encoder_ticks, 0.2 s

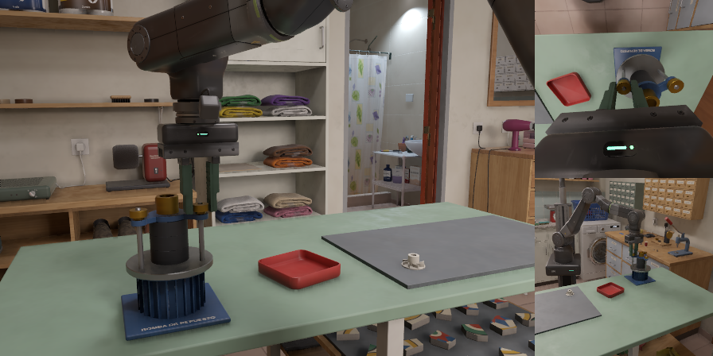R joints -52 46 51 1 83 28, 496 460 175, 0 1 -100, -41 91 1, 26. Torso joints 430. Camera -165 350 318, 99 1 -16, 1 -100 -1
1454,2575,2625,2054,2988,2364,26,430

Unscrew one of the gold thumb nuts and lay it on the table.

1454,2575,2625,2053,2990,2364,23,430
